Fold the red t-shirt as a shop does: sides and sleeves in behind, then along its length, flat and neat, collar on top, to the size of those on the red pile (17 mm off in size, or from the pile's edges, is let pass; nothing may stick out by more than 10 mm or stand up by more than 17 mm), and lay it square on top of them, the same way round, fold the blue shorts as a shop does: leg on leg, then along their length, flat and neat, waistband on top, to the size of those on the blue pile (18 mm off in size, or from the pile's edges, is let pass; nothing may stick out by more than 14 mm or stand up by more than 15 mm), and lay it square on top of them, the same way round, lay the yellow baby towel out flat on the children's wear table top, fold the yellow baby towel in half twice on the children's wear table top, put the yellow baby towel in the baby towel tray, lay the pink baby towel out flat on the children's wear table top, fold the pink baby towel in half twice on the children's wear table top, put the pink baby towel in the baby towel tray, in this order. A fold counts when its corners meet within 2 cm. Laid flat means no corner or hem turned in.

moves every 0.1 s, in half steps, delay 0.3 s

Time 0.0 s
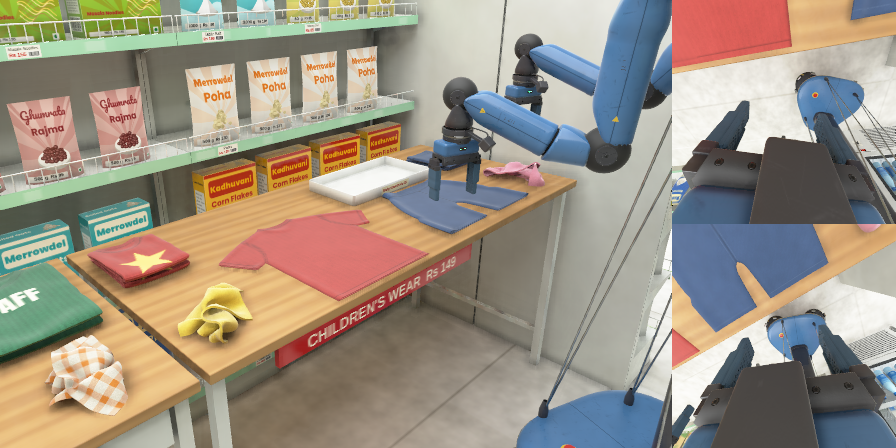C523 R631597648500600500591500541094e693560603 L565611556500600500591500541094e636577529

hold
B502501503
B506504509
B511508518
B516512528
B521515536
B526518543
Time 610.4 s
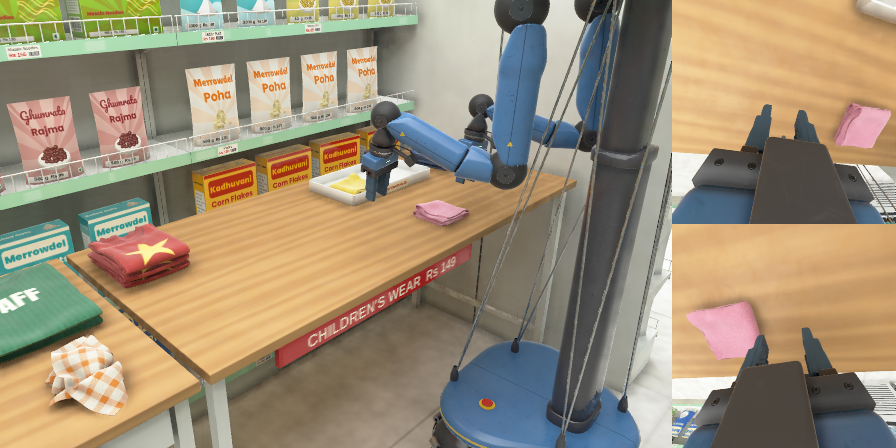C523 R597641661486599494573514567050e680600646 L522629604492598520571491569040e598600570

R480512472496502501500
R484516473496502501500
R483518475
R484518480497498501500
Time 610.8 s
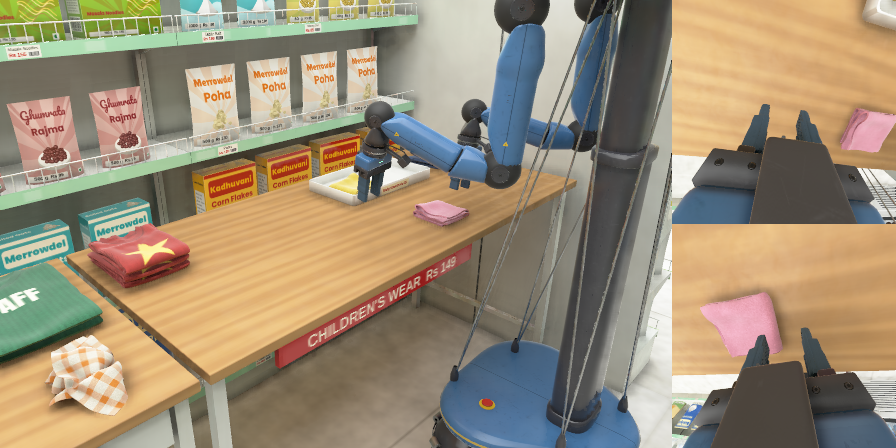C523 R591644652486599490574517565046e677600647 L518629603490598520572493569040e596600570

R487518483
R493512489497500501500
hold
hold
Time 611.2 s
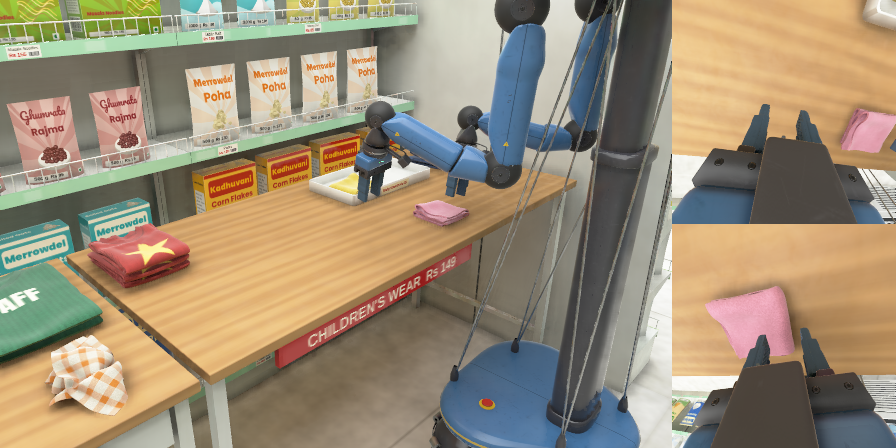C523 R587647648486598488573519566046e674600647 L519629603490598520572493569040e596600570

hold
R500504500
R499510502
R499516502
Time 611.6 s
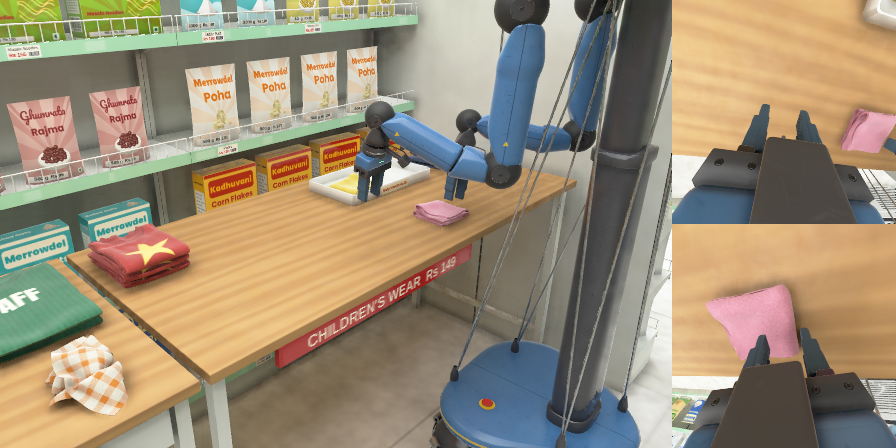C523 R587648647485598487573520565046e674600647 L519629603490598520572493569040e596600570

R500518500
R498518499
R498520499499500502500
R498520499
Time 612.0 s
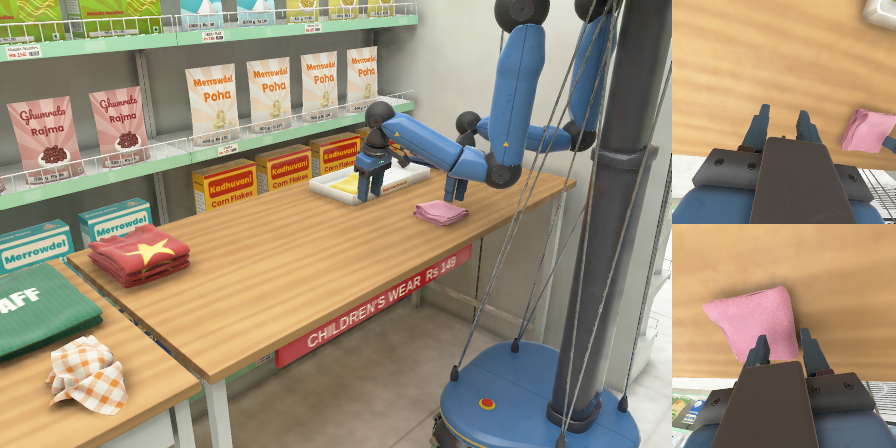C523 R587651647485598487573520565046e675600647 L519629603490598520572493569040e596600570

R499518502
R499516502
R498512499497500501496
R498508499
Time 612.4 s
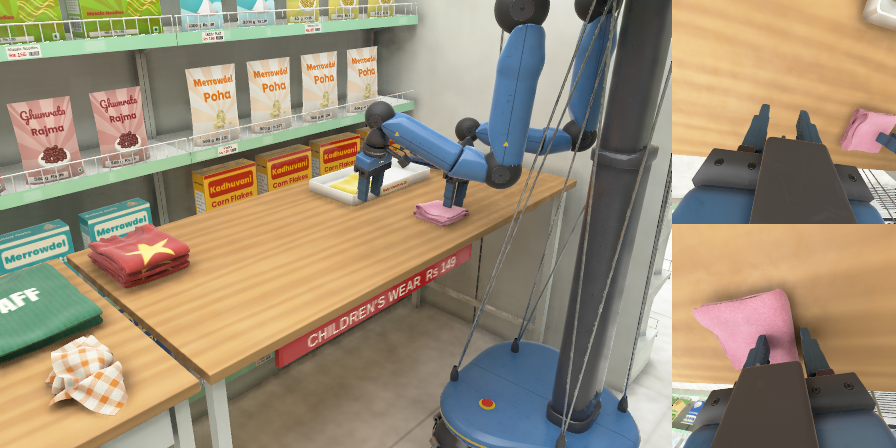C523 R586656647484598487573520565046e675600647 L519629603490598520572493569040e596600570

R496504499497500503492
R497502497497500503500
R499504497497500503496
R497504497497500503500
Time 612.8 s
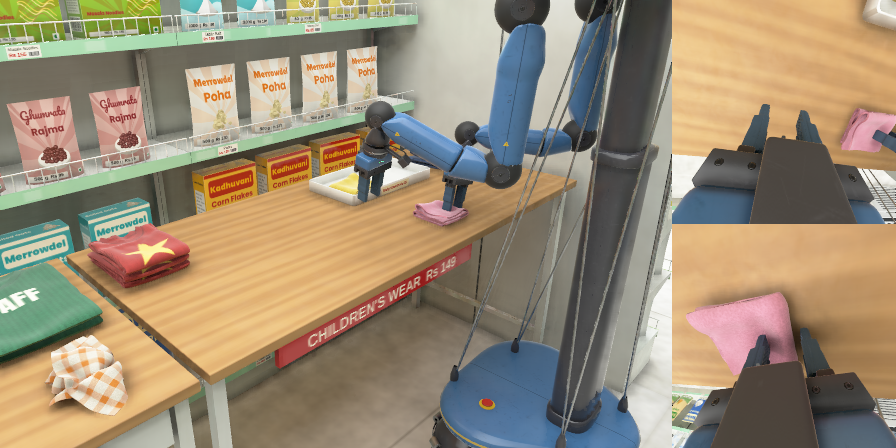C523 R586658647483598485573522565045e675600647 L519629603490598520572493569040e596600570

R497504497497500503494
R497502497496500505500
R499504497496500505496
R497504497494500506500
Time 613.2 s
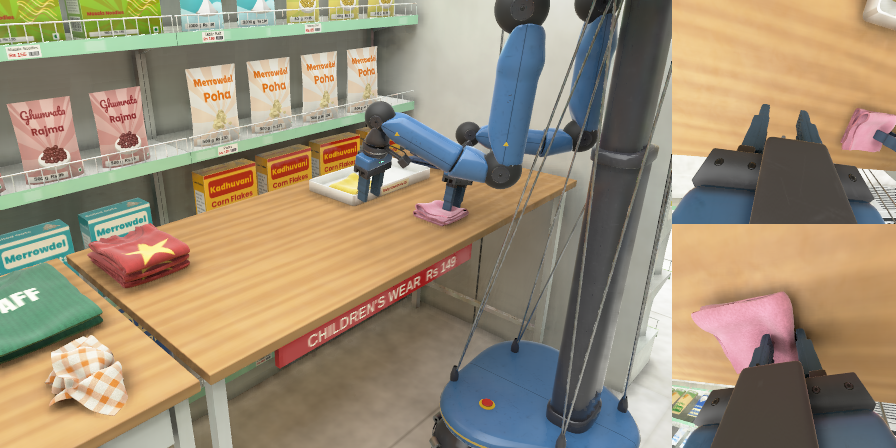C523 R585657646480596482572527564030e676600647 L519629603490598520572493569040e596600570

R497504497494502506494
R497502497494502506500
R497504497494500506496
R497504497494500506500
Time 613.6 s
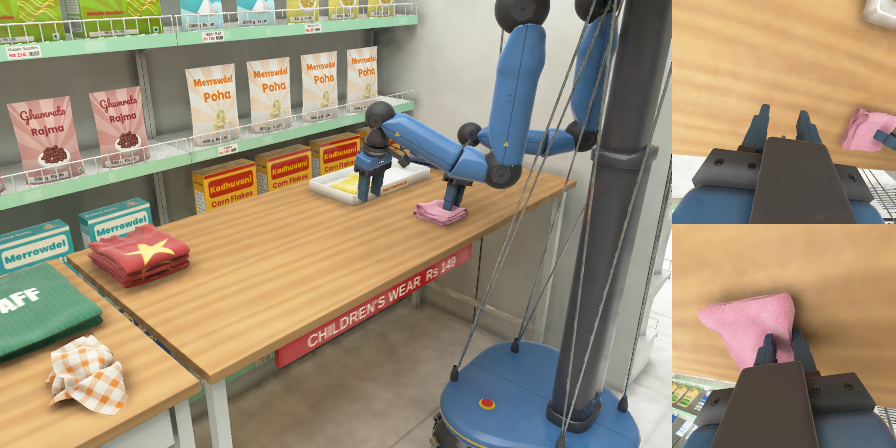C523 R584657646475594478570533563021e678600647 L519629603490598520572493569040e596600570

R499502497496500505494
R497502495497500503500
R497504495497500501493
R499504497500500500493
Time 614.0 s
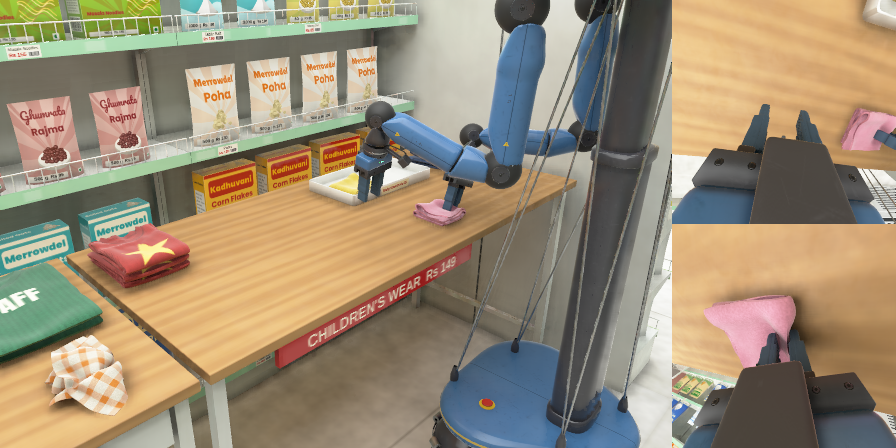C523 R583657645470592474569540561014e679600646 L519629603490598520572493569040e596600570

R501504498500500500500
hold
R503506499
R503506499499500497490
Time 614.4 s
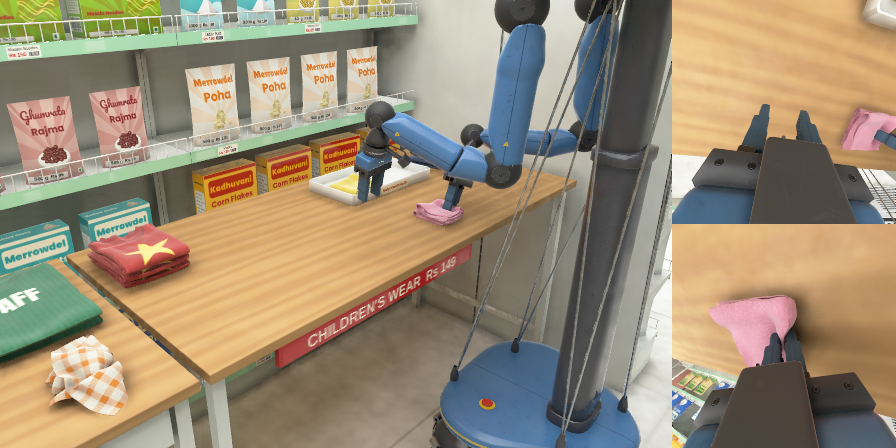C523 R583657645469591474568541561010e680600646 L519629603490598520572493569040e596600570

hold
hold
hold
hold
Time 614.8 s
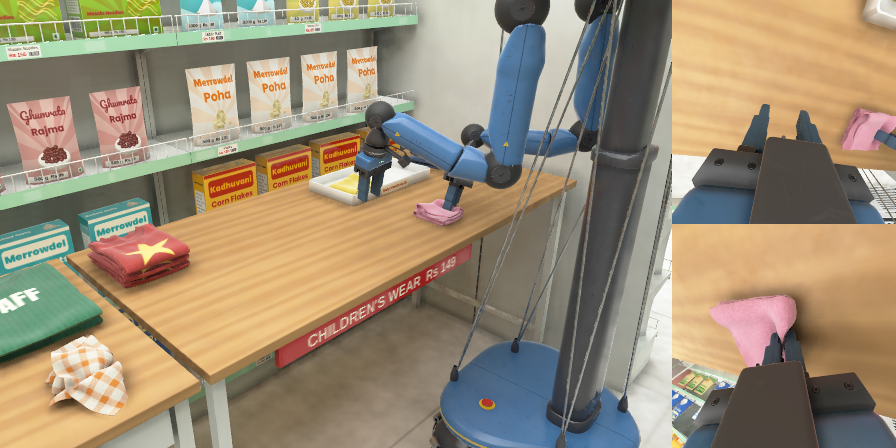C523 R583657645469591473568541560009e680600646 L519629603490598520572493569040e596600570

hold
R499498497
R497490495500500500500
R496482494497500501500
R493478496
R492474497497500501500
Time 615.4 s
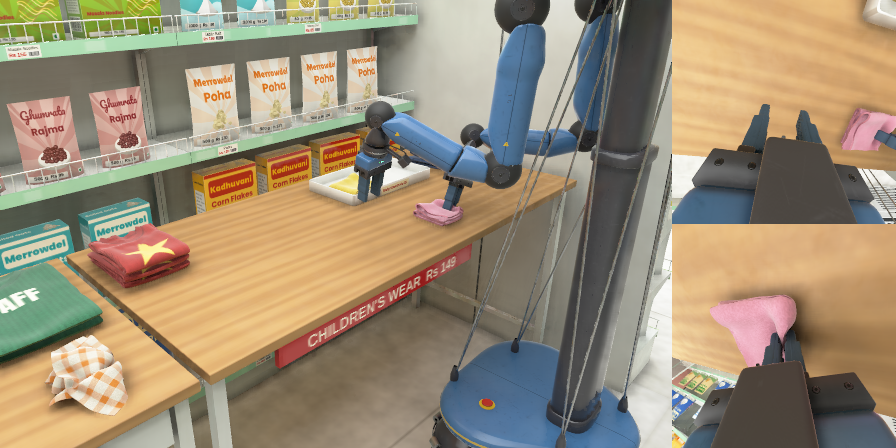C523 R582656644469591473568541560009e679600646 L519629603490598520572493569040e596600570

R492472497499500504500
R494472500499500504500
R496472501497500503500
R494470504496502505500
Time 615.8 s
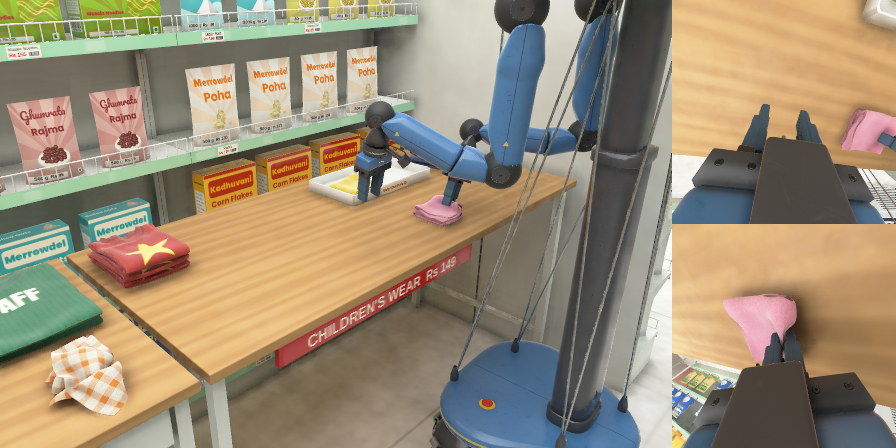C523 R581650643468590472568543560009e679600646 L519629603490598520572493569040e596600570

R494468506498502506500
R493466508500502506500
R492464510500502506500
R492464512501502504500
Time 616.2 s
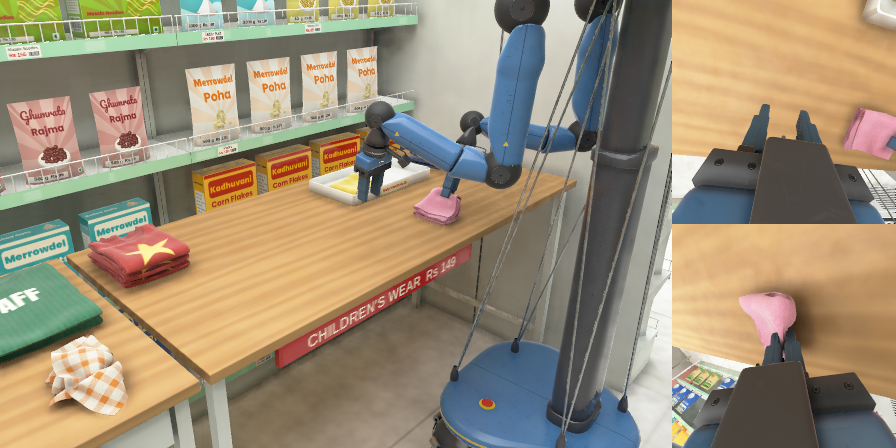C523 R580644644465589471567546559009e678600646 L519629603490598520572493569040e596600570

R489464513498502506500
R487464515498502506500
R486466516500502506500
R485470518500502506500
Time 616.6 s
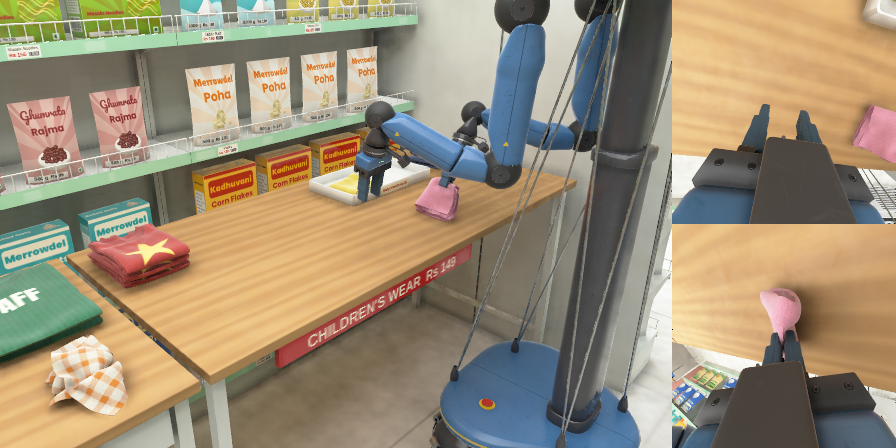C523 R578635647461588472566548558009e677600646 L519629603490598520572493569040e596600570

R487474521501502504500
R485474525503502505500
R486474529503504505500
R487476533503504505500
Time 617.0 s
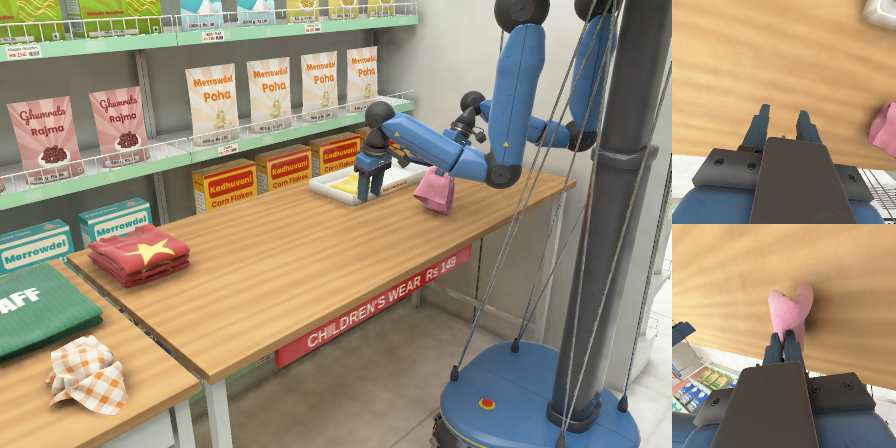C523 R575629651458586472565550557009e674600647 L519629603490598520572493569040e596600570

R485476537503502505500
R487476540503502505500
R486480542503504505500
R483482545503504505500
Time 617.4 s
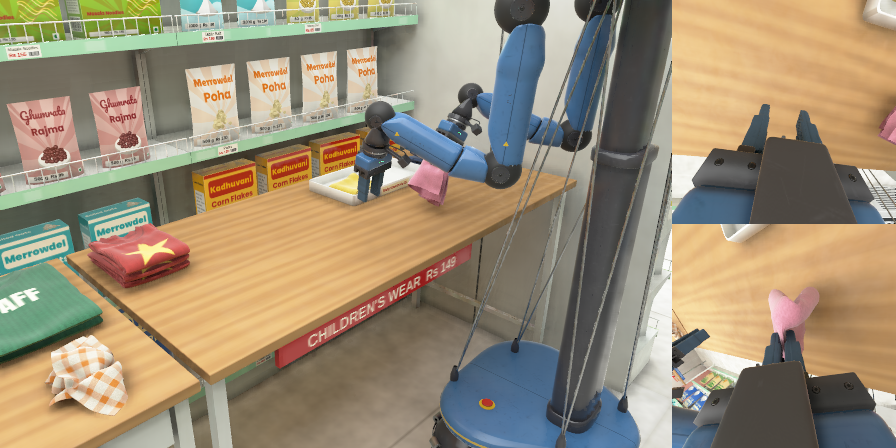C523 R572624658454585475564551557009e670600648 L519629603490598520572493569040e596600570

R485482545503504505500
R485486545503504505500
R481488544503502505500
R479490544501502504500
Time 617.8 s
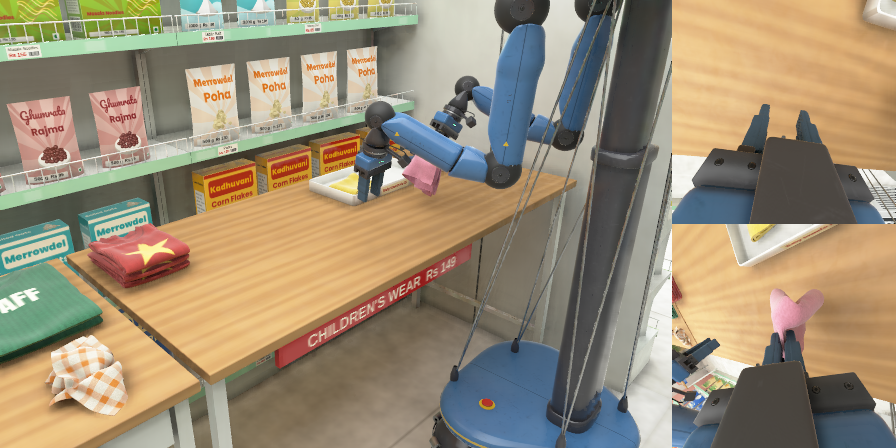C523 R568619667451584478564552557009e665600651 L519629603490598520572493569040e596600570

R479492544501502504500
R479492544
R478494545
R476494547
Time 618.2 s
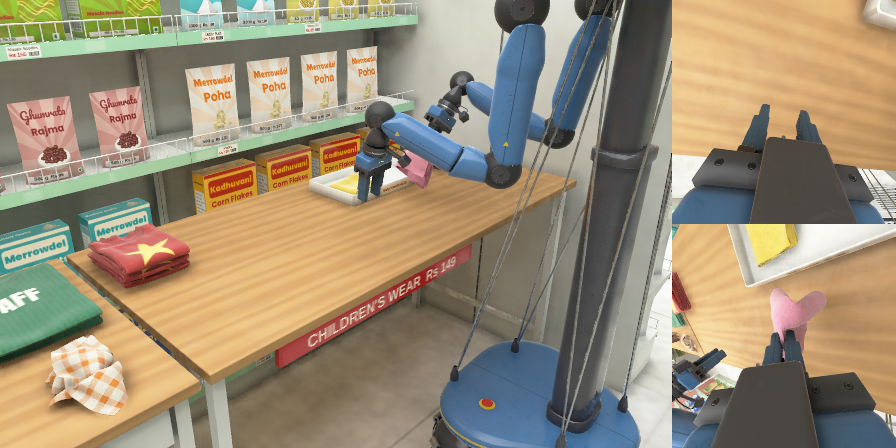C523 R564617677448583480563553556009e659599655 L519629603490598520572493569040e596600570

R476494547
R476496547
R475496544
R476496540
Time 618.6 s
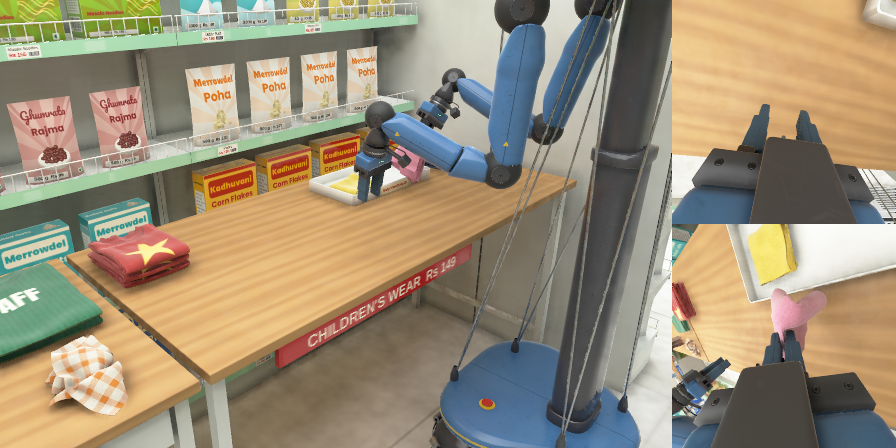C523 R559616688447583481563553556009e652597661 L519629603490598520572493569040e596600570

R476496539
R477496537
R476498534
R477500530
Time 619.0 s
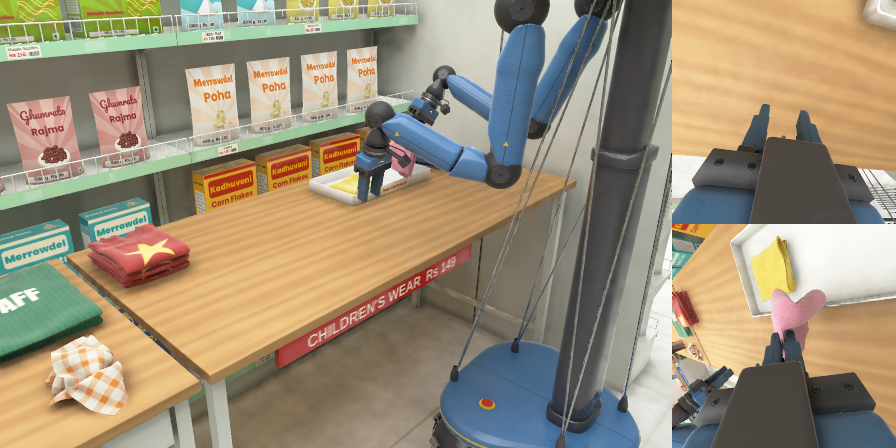C523 R553615699447583481563553556009e645594667 L519629603490598520572493569040e596600570

R478500527498500499500
R479500525497498497500
R479502525495496496500
R482506523
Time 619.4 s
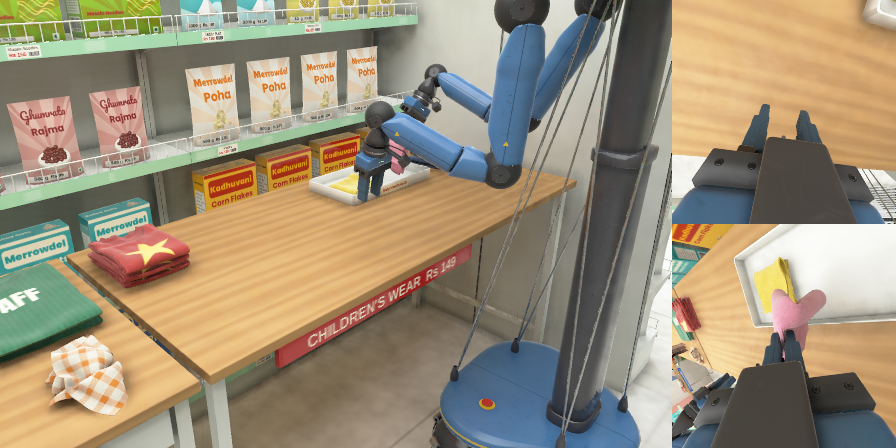C523 R548615706448583480563553556009e640590672 L519629603490598520572493569040e596600570

R483506520496498499500
R484506518494496498500
R484506518
R486508516497498497500
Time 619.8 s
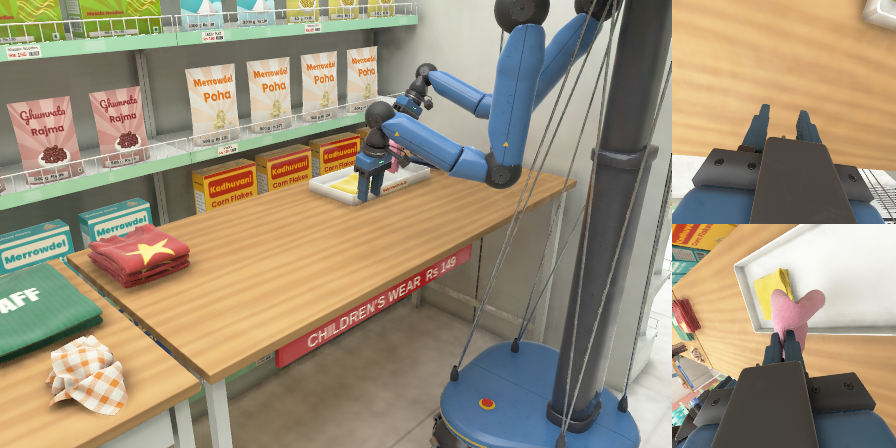C523 R543617711451584476563553556009e634586677 L518629603490598520572493569040e596600570

R489508515497498497500
R489506513496498499500
R490506511
R494502506
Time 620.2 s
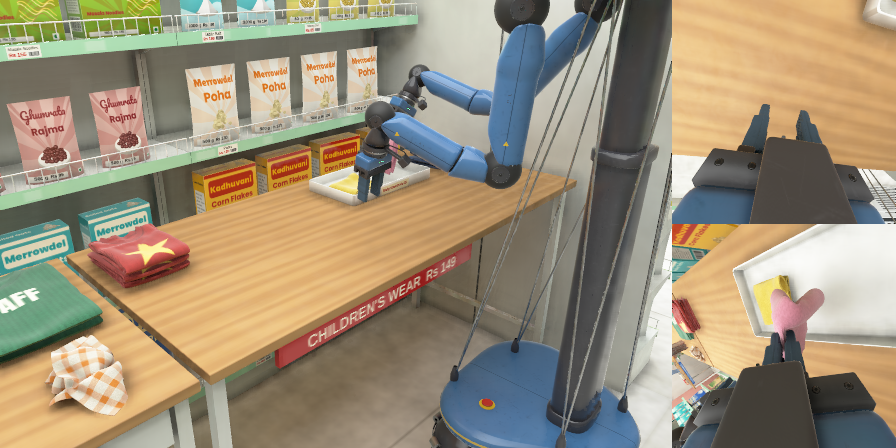C523 R540618714453584473563553556009e629582681 L519629603490598520572493569040e596600570

R497498501500500500500
R501498498
hold
hold
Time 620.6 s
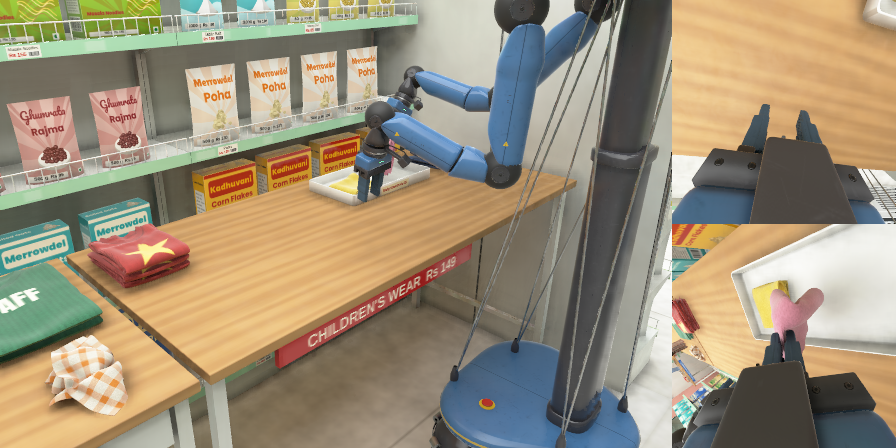C523 R538619716454584472563553556009e628580683 L519629603490598520572493569040e596600570

hold
hold
hold
hold
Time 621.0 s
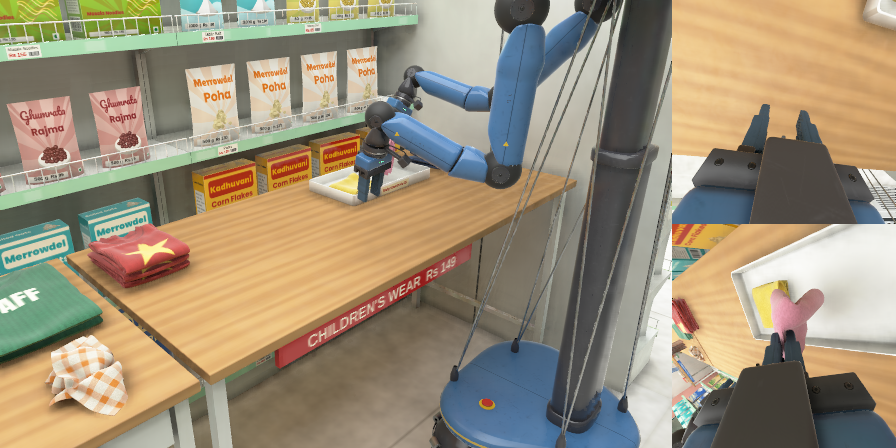C523 R539619716454584472563553556009e628580683 L519629603490598520572493569040e596600570

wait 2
R494502498497498501500
R491508495496498501500
R490510492
R492512493498500499500
R494514494496498499500
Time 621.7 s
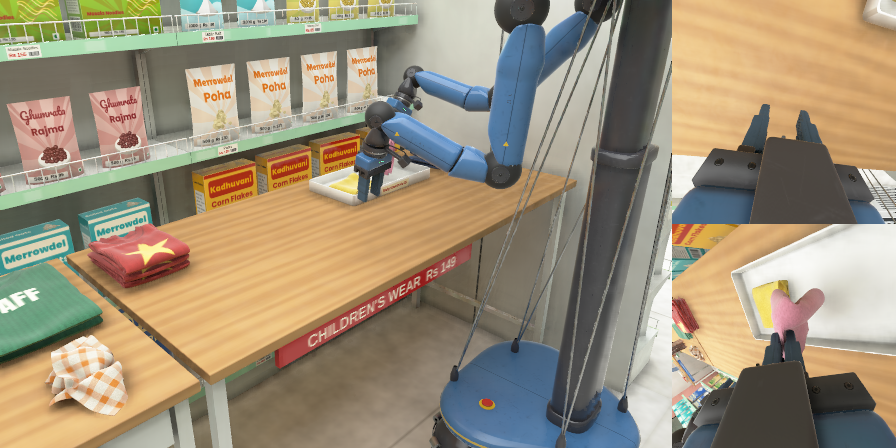C523 R538620716454584471563554556009e627579684 L519629603490598520572493569040e596600570

R495514496496498501500
R498516499
R502520501497500501500
R507522504498498499500
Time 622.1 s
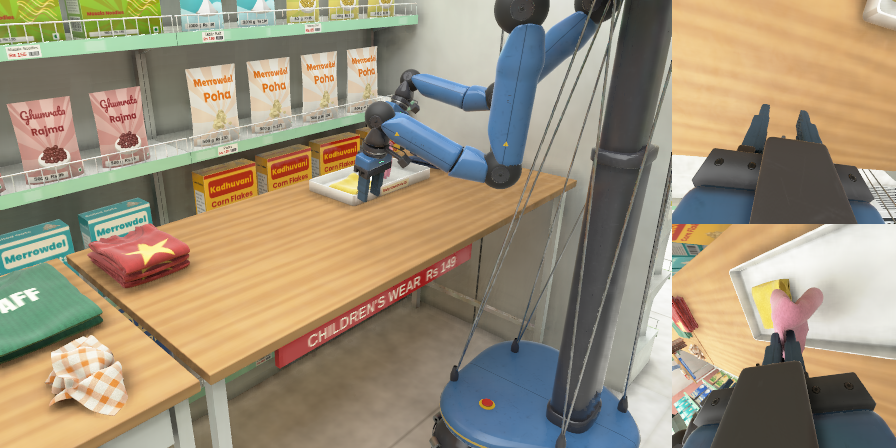C523 R536623714456584468563554556009e625578684 L519629603490598520572493569040e596600570

R508524507498498499500
R509524510
R513524513
R515524513
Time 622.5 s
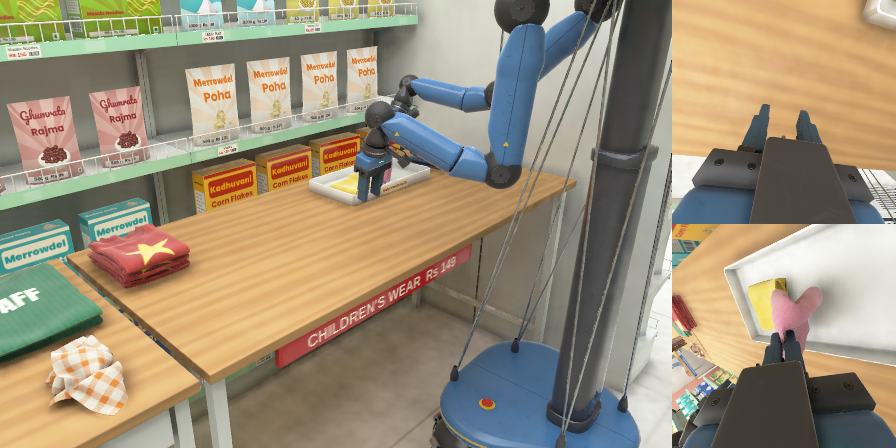C523 R537628715456584467562555556009e625577685 L519629603490598520572493569040e596600570

R516524514
R518522515
R518524515501500498500
R514524515
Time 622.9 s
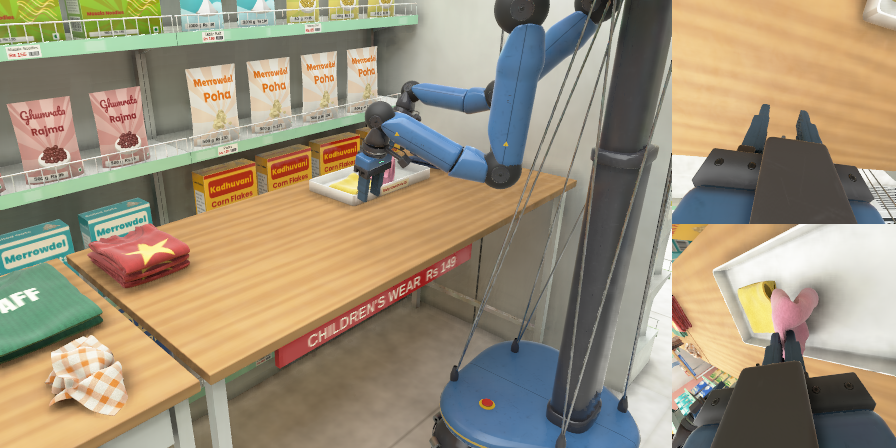C523 R539634718456584467562555556009e626577686 L519629603490598520572493569040e596600570

R512522515501500498500
R515522513501500496500
R515522513
R513522513501500498500
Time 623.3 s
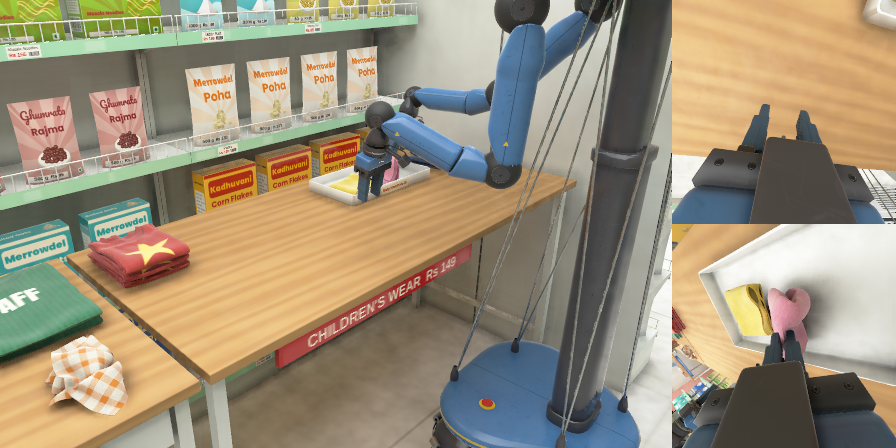C523 R543639721457584467563554556009e627576688 L519629603490598520572493569040e596600570

R513522511501498496500
R513522511501498496500
R513520511503500497500
R511516510504500495500
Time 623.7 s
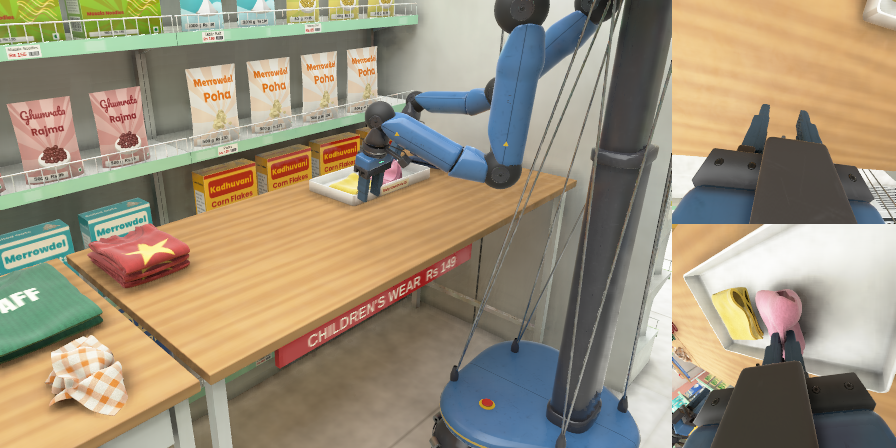C523 R546644724460586468564552557009e627575690 L519629603490598520572493569040e596600570

R511516510504500495500
R511514512504500495500
R511514510504500495500
R509512510506500496500
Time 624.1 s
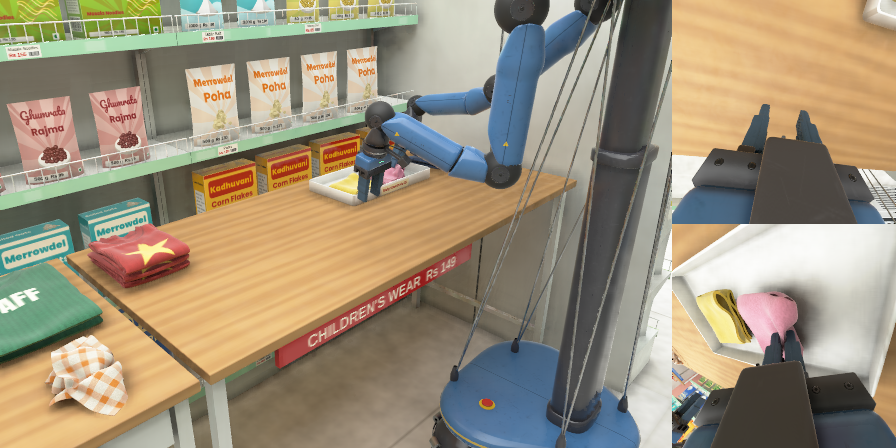C523 R549649727463588469565548558009e626573692 L519629603490598520572493569040e596600570

R509512510506502496500
R508512507504500495500
R508510507504500495500
R506508506504500495500
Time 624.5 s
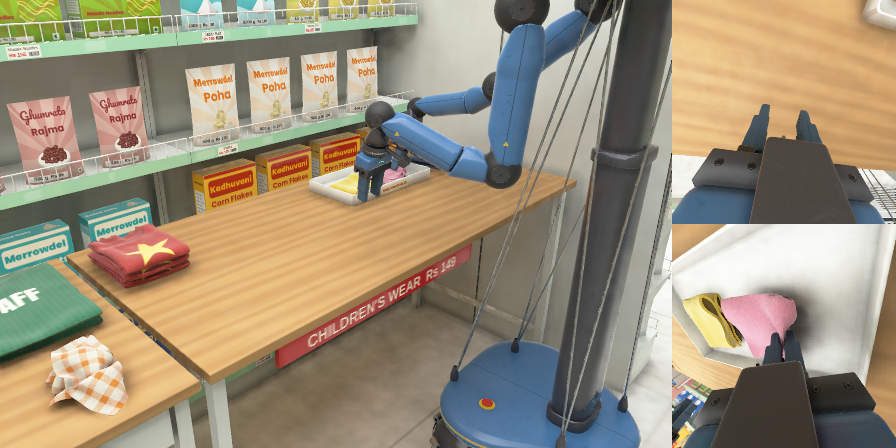C523 R551652729465589472567545560009e626573693 L519629603490598520572493569040e596600570

R507508504503500497500
R503506503503500497500
hold
R502502501
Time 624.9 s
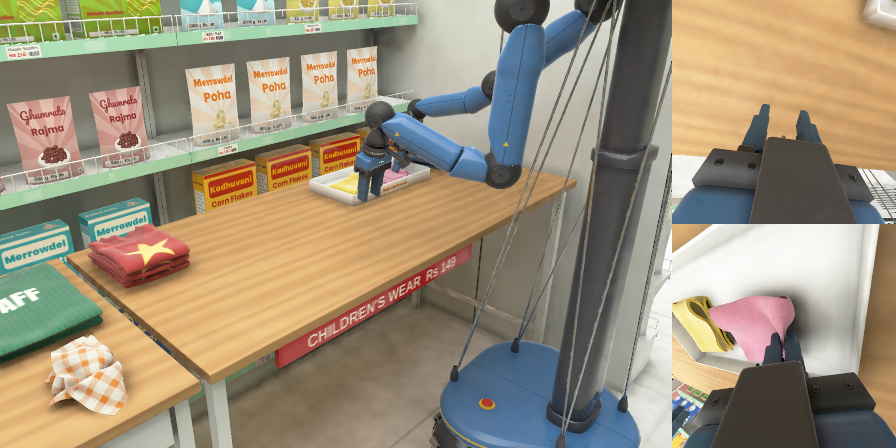C523 R552654730468591474568542561009e625571694 L519629603490598520572493569040e596600570

hold
hold
R503504503503500497515
R507504504
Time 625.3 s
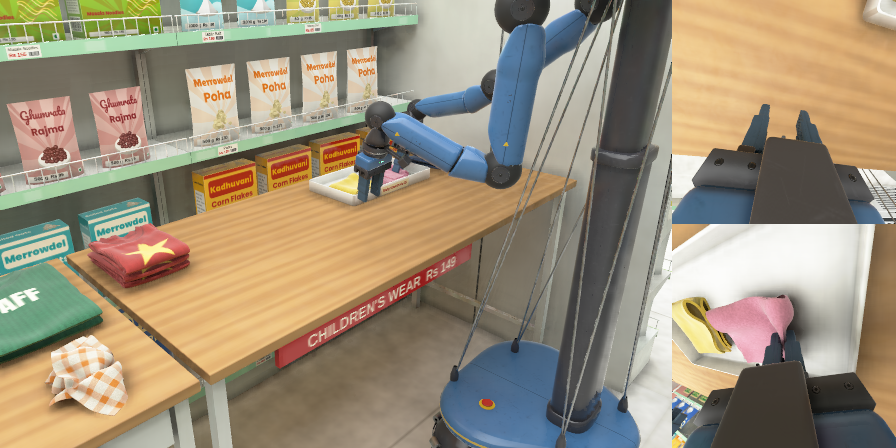C523 R553654730468591474568541561009e625571694 L519629602490598520572493569040e596600570

R507504504506500494500
R508504507510500491521
R504502506510500491500
R504502506508500490507
R504500506507500492500
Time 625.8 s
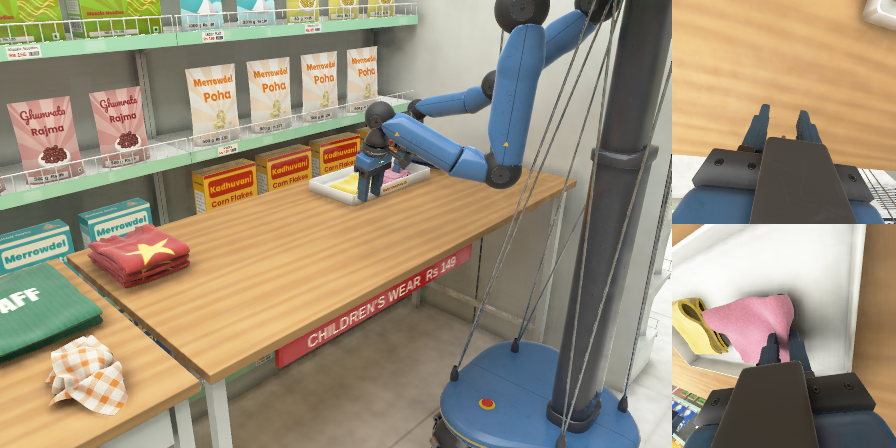C523 R554655731472593478570535562030e625572693 L519629603490598520572493569040e596600570

R507498504507500492506
R507500504507500492500
R505498504506500494500
R503490503
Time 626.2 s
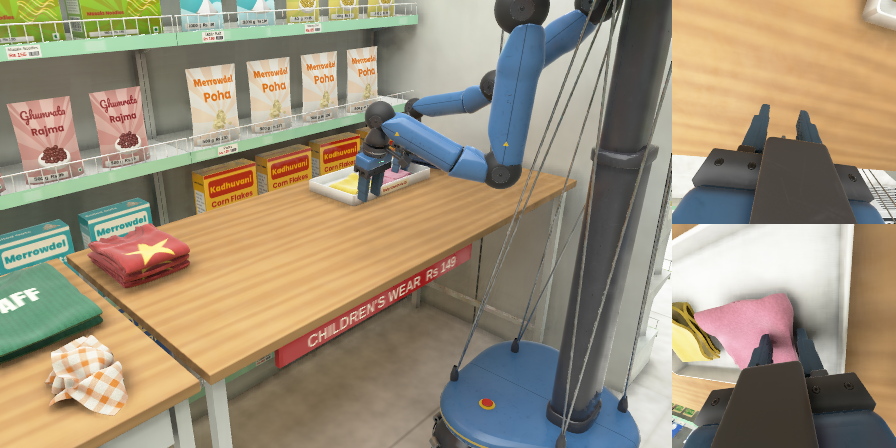C523 R555655733478596483572528564043e624572692 L519629603490598520572493569040e596600570

R500484500503500499500
R498478499505500497500
R499474497
R497472495505500497500
